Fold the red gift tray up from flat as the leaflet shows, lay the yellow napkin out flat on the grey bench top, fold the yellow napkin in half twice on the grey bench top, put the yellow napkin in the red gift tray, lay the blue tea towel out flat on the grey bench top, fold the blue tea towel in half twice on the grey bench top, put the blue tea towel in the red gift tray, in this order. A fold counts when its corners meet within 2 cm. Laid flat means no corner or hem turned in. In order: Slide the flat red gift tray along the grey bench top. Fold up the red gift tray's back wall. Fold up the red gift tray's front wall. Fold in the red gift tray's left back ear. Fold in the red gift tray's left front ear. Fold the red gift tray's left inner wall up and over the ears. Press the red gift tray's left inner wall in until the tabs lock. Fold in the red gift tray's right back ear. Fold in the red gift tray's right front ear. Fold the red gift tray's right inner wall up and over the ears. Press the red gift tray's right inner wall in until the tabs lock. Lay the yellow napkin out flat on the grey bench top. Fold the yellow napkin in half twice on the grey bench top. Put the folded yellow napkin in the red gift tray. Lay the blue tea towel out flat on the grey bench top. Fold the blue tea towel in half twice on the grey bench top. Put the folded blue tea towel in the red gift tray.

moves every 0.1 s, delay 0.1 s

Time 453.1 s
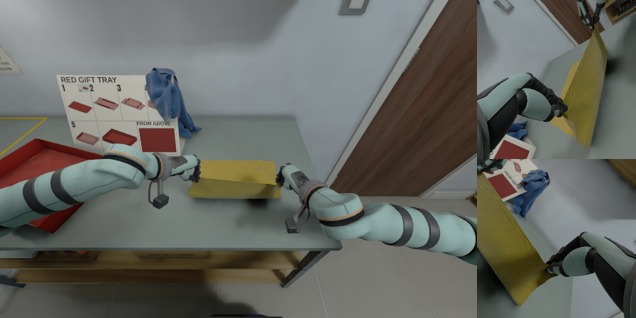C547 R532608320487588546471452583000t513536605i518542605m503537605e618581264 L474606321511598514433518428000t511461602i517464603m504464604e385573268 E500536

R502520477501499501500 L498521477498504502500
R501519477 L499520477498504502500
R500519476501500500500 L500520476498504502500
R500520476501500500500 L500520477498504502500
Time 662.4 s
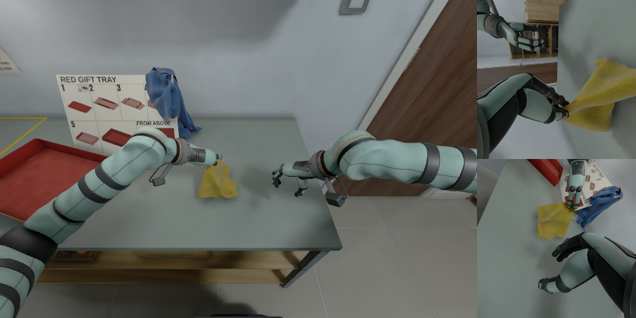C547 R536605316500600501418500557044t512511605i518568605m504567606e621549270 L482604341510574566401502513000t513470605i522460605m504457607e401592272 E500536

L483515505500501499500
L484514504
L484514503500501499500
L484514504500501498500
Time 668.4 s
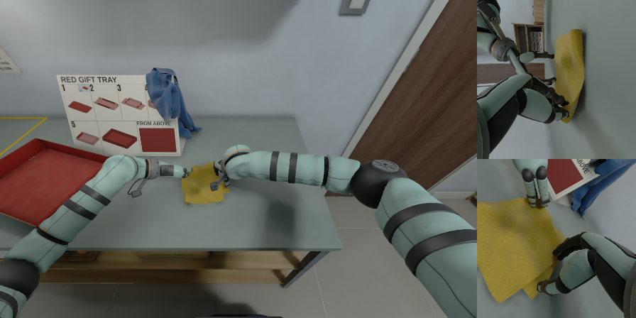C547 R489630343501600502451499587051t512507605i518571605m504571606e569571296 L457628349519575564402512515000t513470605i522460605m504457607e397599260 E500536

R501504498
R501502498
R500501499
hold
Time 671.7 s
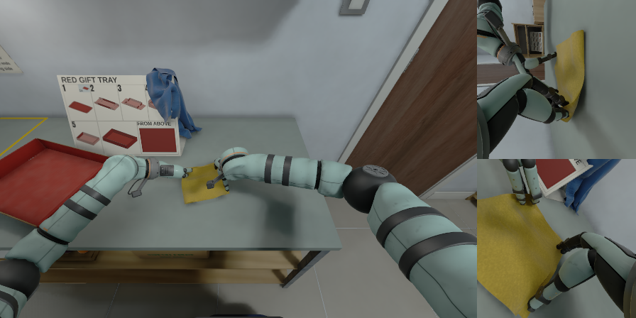C547 R488632347499600504460496591081t513486602i518589604m504590605e566574295 L457628349519575564402512515000t513470605i522460605m504457607e397599261 E500536

R501493500t498511503 Lt501494497i496497500m500497498
R503486499501499500500t499510503 L501497500t500508499i497485501m500489498
R506480495501497500500t500503501 L501495499t500513500i499481501m500485500
R512479491500494500500t501496499 L500492497500500500500t500515500i499481500m500485500
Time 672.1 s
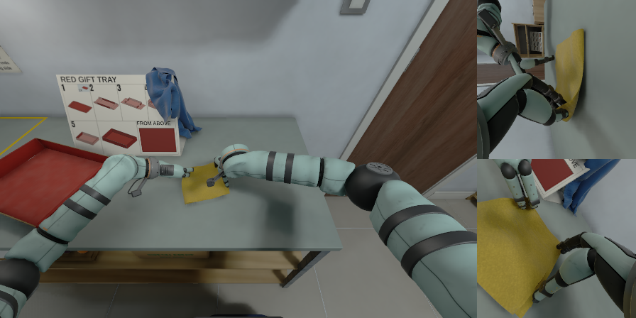C547 R489627346499600505458495591080t512497605i518589604m504590605e569572295 L457627348519575564402512515014t513475604i519449606m503448605e397598260 E500536

R516481488499491499500t501493498 L500490495t500509500i499489499m500490500
R519484486499490499500 L500490494t500503500
R520485486499490499500 L499490494i499500500
R521485486498489499500 L499490494
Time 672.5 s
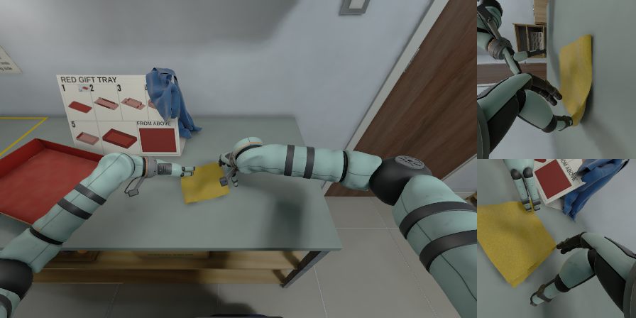C547 R496621342499600504447496585081t513491604i518589604m504590605e577568295 L457624347519575564402512515032t512483605i518438605m503439605e395597260 E500536

R521485486498489499500 L499490494
R522487486498489499500 L499490494
R523490487498487499500 L499490494
R524494487499486499500 L499490494
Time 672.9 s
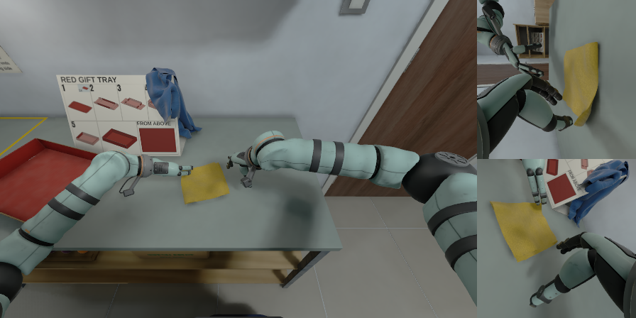C547 R506615335501600502431499572081t513490603i518589604m504590605e592562292 L456620345519575564402512515032t512483605i518439605m503438605e392595258 E500536

R525496486499486500500 L498490494
R525496486499486500500 L498490494
R524497487500486500500 L498490494
R522498489500488500500 L498491494
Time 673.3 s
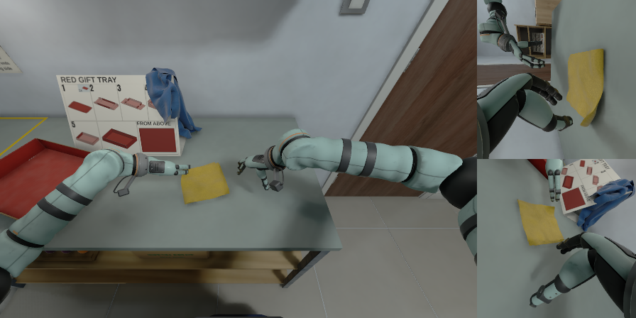C547 R517614329500600503417499556081t513490603i518589604m504590605e603560286 L455616342519575564402512515032t512483605i518439605m503438605e389593257 E500536

R517498492499491500500e513493492 L499493495
R511498494499494500500 L500495497
hold
hold
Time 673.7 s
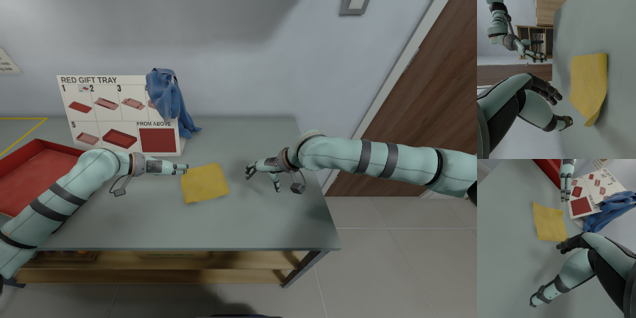C547 R522614327500600502412499548081t513490603i518589604m504590605e607558284 L454614341519575564402512515032t512483605i518439605m503438605e388592257 E500536

hold
L500498499
Rt500507501i500497501m500497500
R496499503t500513501i500492501m500492500
R490500509501501502500t500515501i500489501m500489500
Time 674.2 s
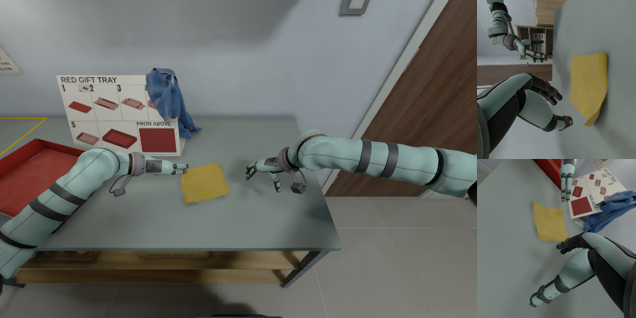C547 R522614327500600502412499548081t513491604i518589604m504589605e607558283 L454614341519575564402512515032t512483605i518439605m503438605e388592257 E500536

R484501515502501503500t500513500i500488500m500489500
R480502519502502503500t500512500i500489500m500488500
R477502520503502503500t500513500i500489500m500488500
R476501520503502504500t500508500i500488500m500488500
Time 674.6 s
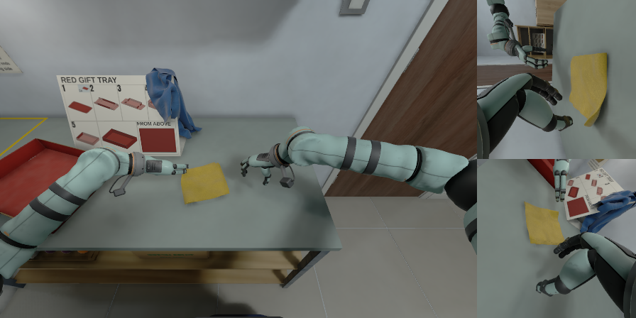C547 R514615335497600504414495550051t513509605i518573606m504574606e598562289 L454614341519575564402512515032t512483605i518439605m503438605e388592257 E500536

R477501520503502504500t500506500i500489500m500488500
R478502520503502504500t500504500i500495500m500495500
R479503520503502504500t500499500m500499500
R479504521503503504500t500505499i500496499m500498499
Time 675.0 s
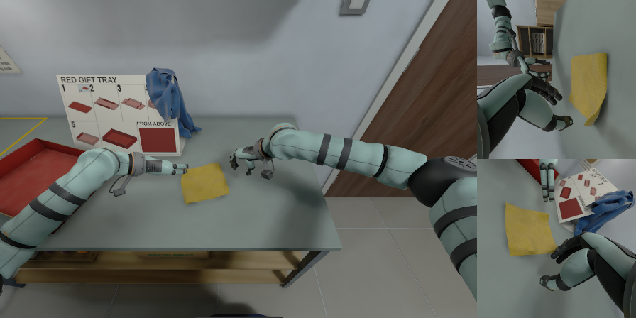C547 R503617345491599507415489552032t513517605i518562606m504562606e588566293 L454614341519575564402512515032t512483605i518439605m503438605e388592256 E500536

R479503521503503504500t500501500i500498500m500497500
R479502521503502504500t500505499i500496499m500497499
R478502521503502504500t501512498i500492499m500496499
R477502520503502504500t500499500i500501500m499500500
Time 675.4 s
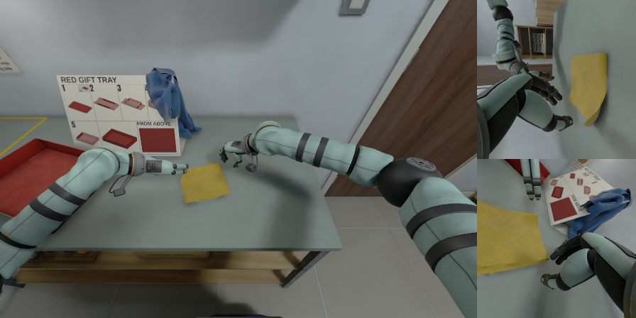C547 R495619353487599510418483554028t513519604i518559605m504560605e579569295 L454614341519575564402512515032t512483605i518439605m503438605e388592256 E500536

R478504518504502503500m500501501
R480507516503502503500
R483513512502502502500
R486519508
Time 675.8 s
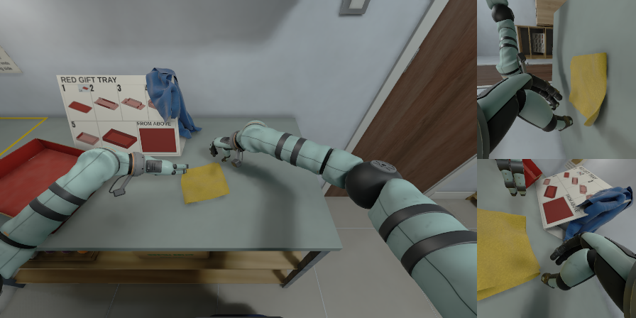C547 R484622363482597514420477556028t513519604i518560605m504560606e562573295 L454614341519575564402512515032t512483605i518439605m503438605e389592256 E500536

R490518505
R494513503
R497506501
hold
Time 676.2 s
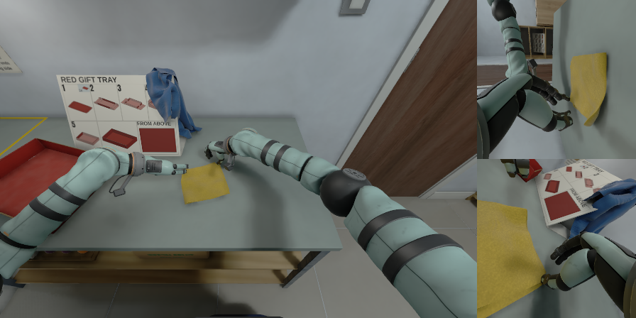C547 R479630366482597515420477556029t513519604i518560605m504560606e554577294 L454614341519575564402512515032t512483605i518439605m503438605e389592256 E500536

hold
hold
hold
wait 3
R501499497
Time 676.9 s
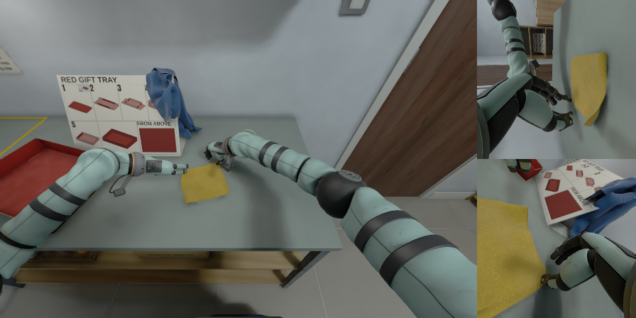C547 R479630366482597515421477556029t513519604i518560605m504560606e554577294 L454614341519575564402512515032t512483605i518439605m503438605e389592256 E500536

R501501497
R501502498
R501501498
hold
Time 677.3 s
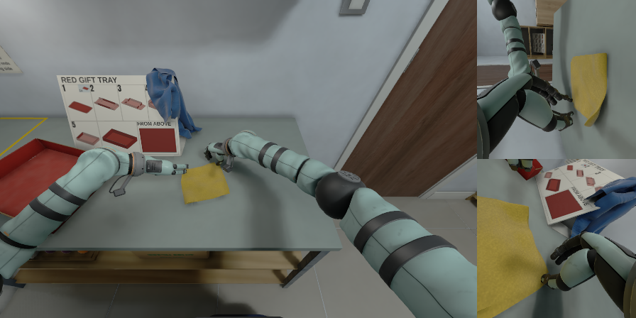C547 R479631366482597515421477556029t512519604i518560605m504560606e553577294 L454614341519575564402512515032t512483605i518439605m503438605e389592257 E500536

Rt500499501
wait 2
R501500499
R501500500
R501499501
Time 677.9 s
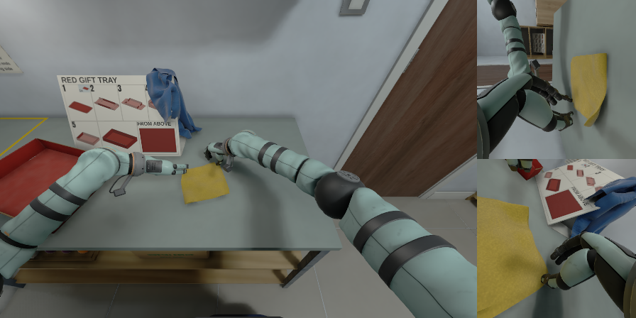C547 R479630366482597515421477556029t513519605i518560605m504560606e552577294 L454614341519575564402512515032t512483605i518439605m503438605e389592257 E500536

R501499502t500498500
R501499502t500498500
R501499501
R501498500
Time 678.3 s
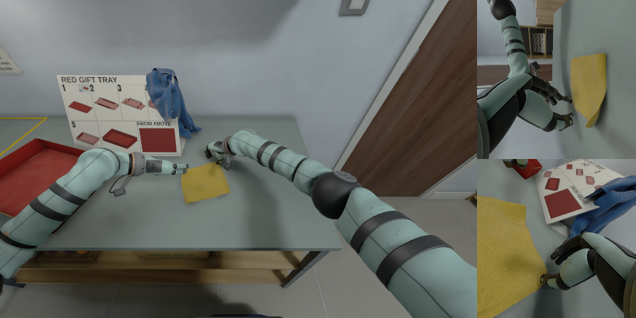C547 R479630368482597515421477556030t514518605i518560605m504560606e550577294 L454614341519575564402512515032t512483605i518439605m503438605e389592257 E500536

R501498501
R500499502
R501498501
R501498500t499500500
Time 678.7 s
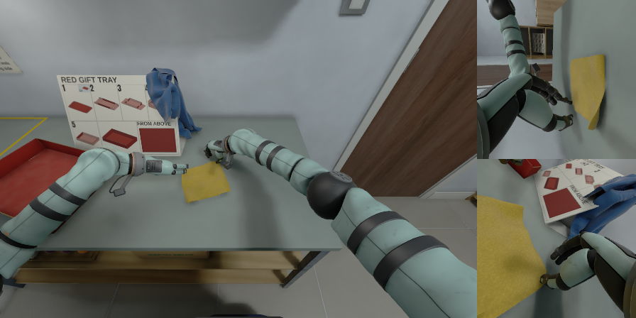C547 R479630369482597515421477556030t514518605i518560605m504560606e548576293 L454614341519575564402512515032t512483605i518439605m503438605e389592257 E500536

hold
Rt498500500
hold
hold
R501490496t499500500
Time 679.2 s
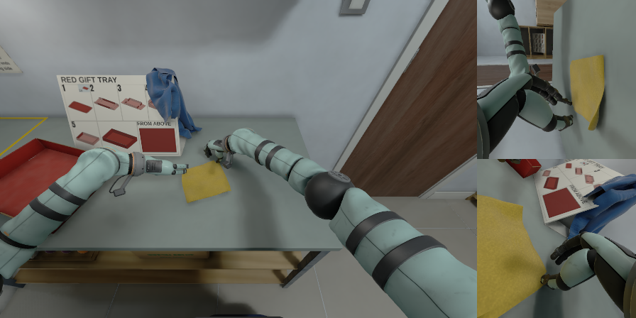C547 R479630369482597515421477556030t512518605i518560605m504560606e547576293 L454614341519575564402512515032t512483605i518439605m503438605e389592256 E500536

R502481494501501501500
R506480488502504501500t500501500
R510484480502508502500t501500500
R512492474503511503500
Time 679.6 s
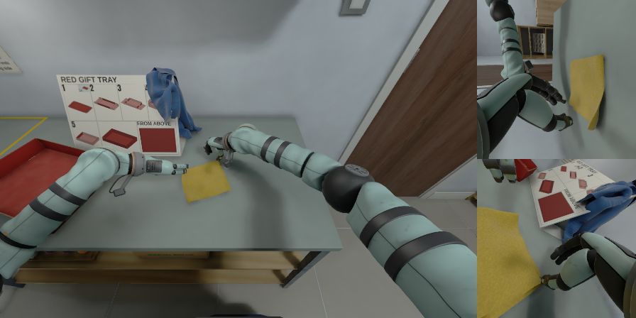C547 R480624366482597518424475559030t512518605i518560605m504560606e556574295 L454614341519575564402512515032t512483605i518439605m503438605e389592256 E500536

R512499471504513504500t501500500
R511500471504514505500
R512499473504514504500e521531484
R512499474505514504500
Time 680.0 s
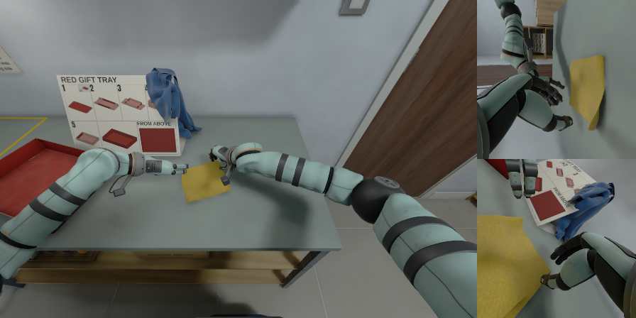C547 R485623355481594528438467571030t513518605i518560605m504560606e572580292 L454614341519575564402512515032t512483605i518439605m503438605e388592256 E500536

R513499474505515504500
R512500473504515504500
R511500474504514503500e503528479
R509500479504512502500
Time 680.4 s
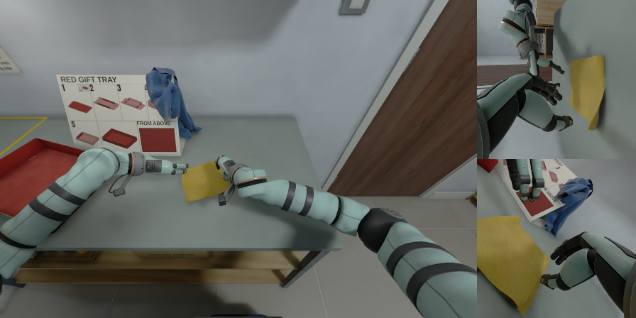C547 R490623344482591538457458580030t513518605i518560605m504560606e578594283 L454614341519575564402512515032t512483605i518439605m503438605e388592256 E500536

R506500485503509502500
R504501491
hold
R501499499
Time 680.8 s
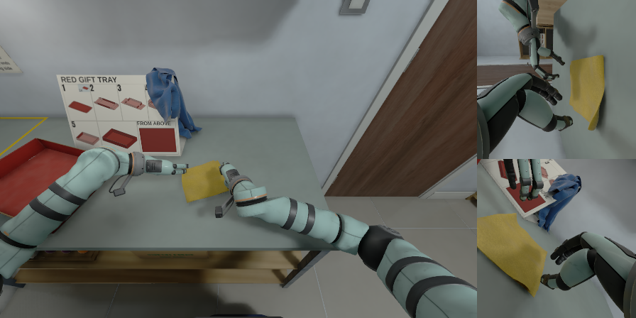C547 R492623339485589543467454583030t513518605i518560605m504560606e578602277 L454614341519575564402512515032t512483605i518439605m503438605e389592257 E500536

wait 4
R500499500
hold
hold
hold
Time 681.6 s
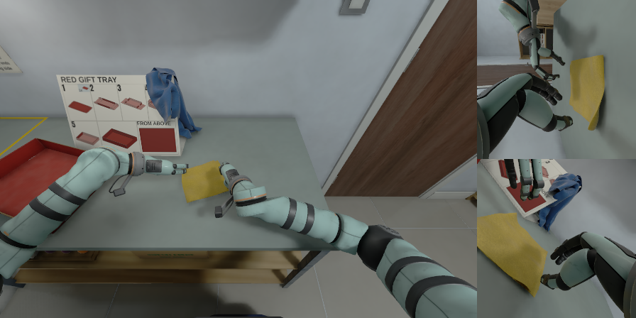C547 R492623339485589543467455583030t513518605i518560605m504560606e578602277 L454614341519575564402512515032t512483605i518439605m503438605e389592257 E500536

R509499502
R516499505501500501500
R517500507504498502500
R515501507508495504500
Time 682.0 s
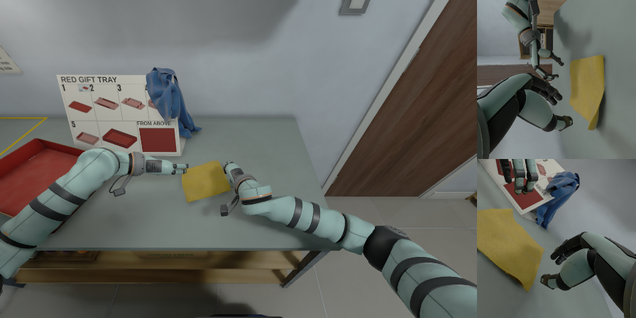C547 R497624341483588545466452581030t513518605i518560605m504560606e583601276 L454614341519575564402512515032t512483605i518439605m503438605e389592257 E500536

R512503507510492506500
R508503506511491506500
R506503506512491506500e511503492
R505504505512491506500
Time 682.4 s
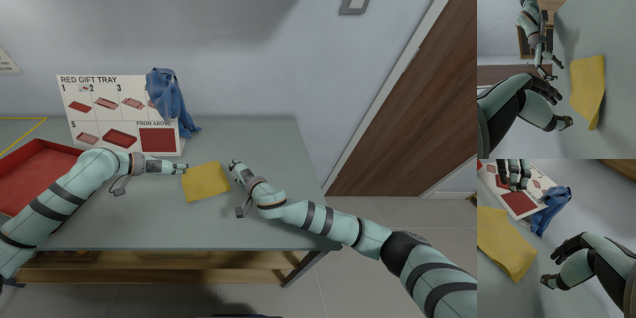C547 R500625345470577556462436567030t513518605i518560605m504560606e590601272 L454614341519575564402512515032t512483605i518439605m503438605e388592257 E500536

R504503504509493506500
R504502503506495504500
R503501501504497502500
hold
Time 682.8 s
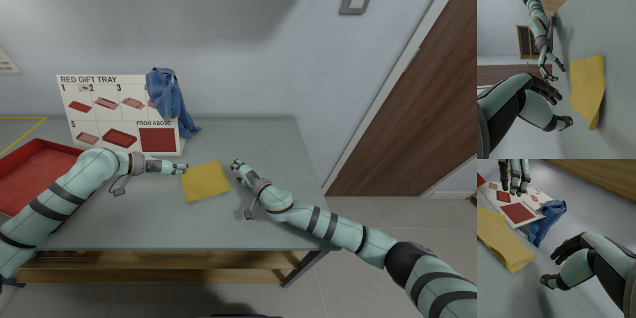C547 R501626347461569560460428557030t513518605i518560605m504560606e591605268 L454614341519575564402512515032t512483605i518439605m503438605e388592257 E500536

hold
hold
R503490496 L500500501499502501500t500502500i500498500m500498500
R507481492 L499501504497505501500
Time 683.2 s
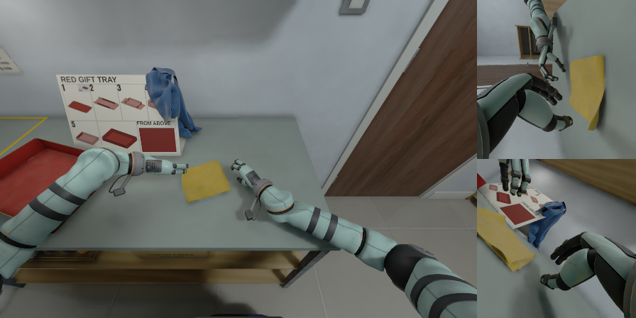C547 R501625346461569561461428557030t513518605i518560605m504560606e592604268 L454614342519575563402512516032t512483605i518439605m503438605e389592257 E500536

R512473489 L499501507496507501500
R514468485499499499500e524477505 L499502509495509502500
R515470482496496496500 L498503510495510503500
R515474481493493492500 L497503510495510502500
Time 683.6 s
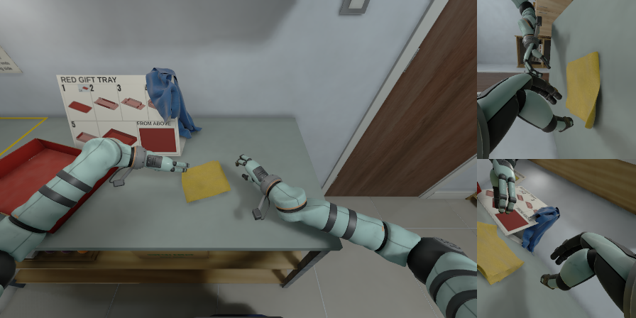C547 R506615341461570559459429557030t513518605i518560605m504560606e599599269 L453616345525579556404511526035t512485605i518437605m503436605e391590263 E500536

R516478480491491490500 L497503509494509502500
R516480480490490490500 L498502509494509503500
R516480479490491490500 L499503509495510503500
R516480479490491489500e516437507 L499504509495509502500
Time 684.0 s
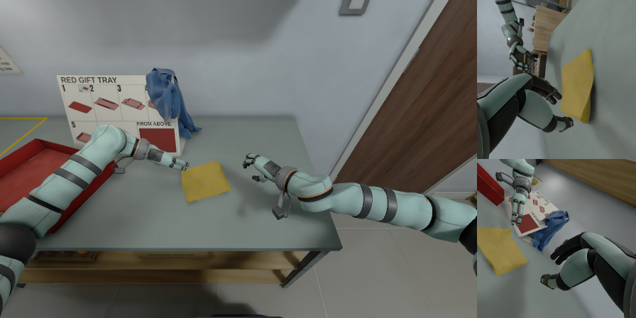C547 R514605331466584543440446559030t513518605i518560605m504560606e613571275 L452619349530585543410511541036t512485605i518437605m503436605e398586274 E500536

R516480479490490489500 L499507507497505502500
R516480480490490490500 L500509505
R515480479490491490500 L501511505
R515480479490491489500 L502511504
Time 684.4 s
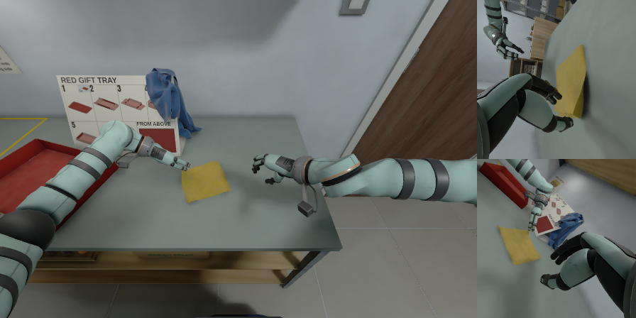C547 R521598321475593526425464556030t513518605i518560605m504560606e618546274 L452624353531587539412511545036t512485605i518437605m503436605e404585279 E500536

R515480480490491489500 L501511503
R513480480490491490500 L500512501
R510483483492492492500 L500510499
R508488488494495494500e495476494 L501507498
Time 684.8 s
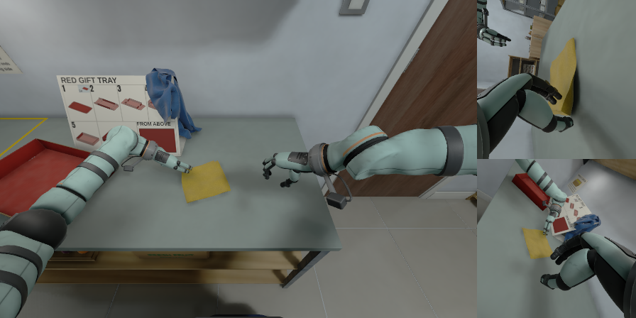C547 R527591313486598511415482549030t513518605i518560605m504560606e617526269 L452629354531587539411511545036t512485605i518437605m503436605e407587279 E500536

R504494493
R501497497499499499500
hold
hold
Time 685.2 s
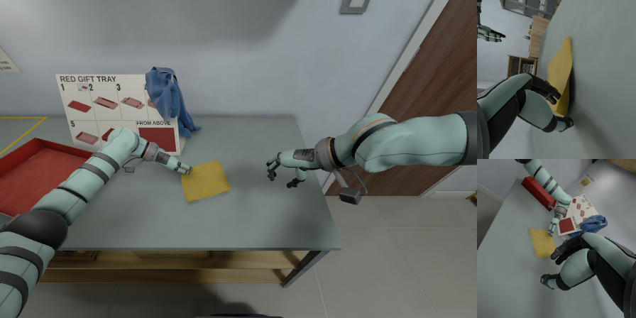C547 R528589311488599508413486547030t513518605i518560605m504560606e617522268 L452630353531587539411511545036t512485605i518437605m503436605e406587279 E500536

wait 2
R499499499 L500499499
hold
L500498499
hold
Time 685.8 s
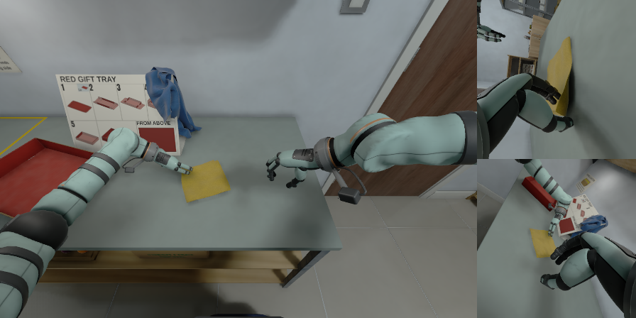C547 R528589311488599508413486547030t513518605i518560605m504560606e616522268 L452630353530587539411511545036t512485605i518437605m503436605e406587279 E500536

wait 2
L499499498t500494500i500505500m500505500
L499500497
L500499497t500494500i500506500m500505500
Lt500494500i500506500m500505500
Lt500495500i500506500m500505500
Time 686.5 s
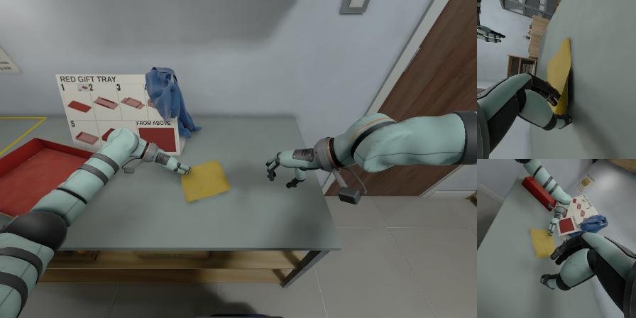C547 R528589311488599508413486547030t513518605i518560605m504560606e616522268 L452630353530587539411511545024t513479605i518442606m503441605e406588279 E500536

Lt500495500i500506500m500505500
Lt500495500i500506500m500505500
Lt500495500i500506500m500505500
Lt500495500i500506500m500505500
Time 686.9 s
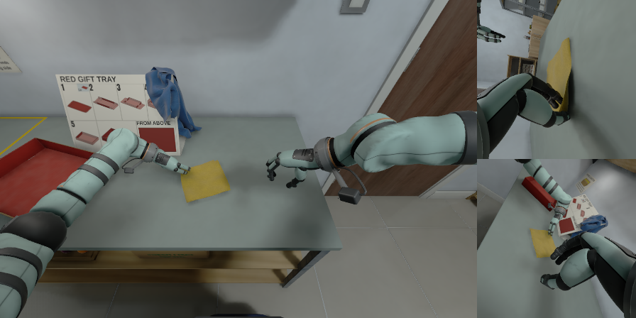C547 R528589311488599508413486547030t513518605i518560605m504560606e616522268 L452630353530587539411511545012t513473605i518449606m503448605e406588278 E500536

Lt500494500i500507500m500505500
Lt500494500i500507500m500505500
Lt500494499i500508498m500505500
Lt500492500i500508498m500505500
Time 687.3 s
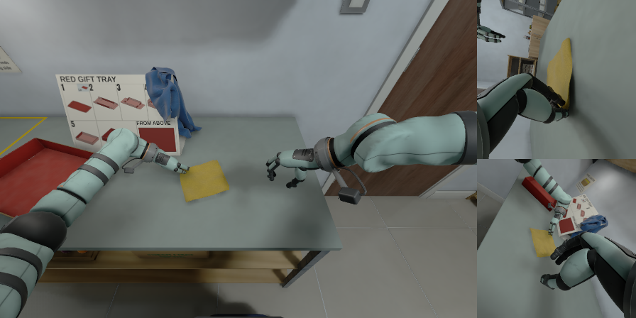C547 R528589311488599508413486547030t513518605i518560605m504560606e616522268 L452630353531587539411511545003t513469605i518454606m503453605e406588279 E500536

Li500503499m500505500
Lt500496499m500506500
Lt500495498i499503499m500505499
Lt501483496i499509497m500504498
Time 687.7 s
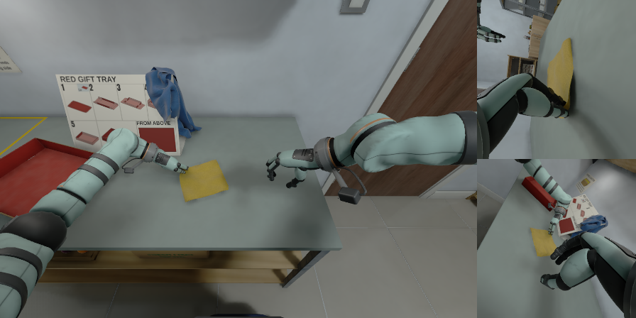C547 R528589311488599508413486547030t513518605i518560605m504560606e616522268 L452630353530587539411511545000t512469607i518456606m503457607e406588279 E500536

Lt502476493i498512496m501504497
Lt503472491i498514494m501506496
Lt503473490
Li499516493
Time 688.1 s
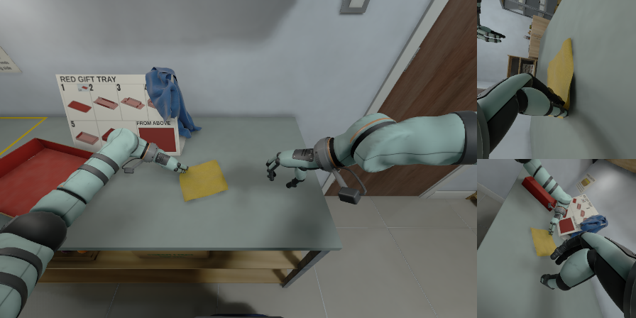C547 R528589311488599508413486547030t513518605i518560605m504560606e616522268 L452630353530587539411511545000t512467606i518456606m503456607e406588279 E500536

hold
hold
hold
L500493498t502473490i497517493
L501486498t502472489
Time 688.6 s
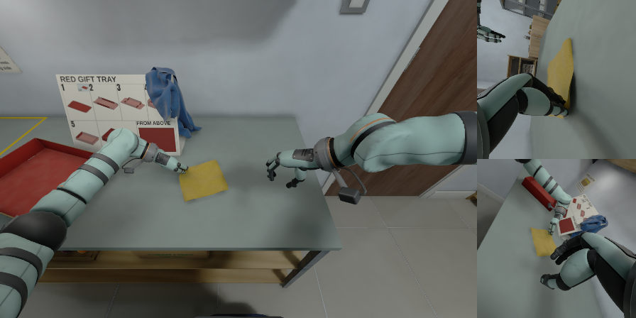C547 R528589311488599508413486547030t513518605i518560605m504560606e616522268 L452630353530587539411511545000t513467606i519456606m504456606e406588279 E500536

L503479497i497518492m500508495
L505474496
L507472495501499501500
L507472494501497503500m501504498
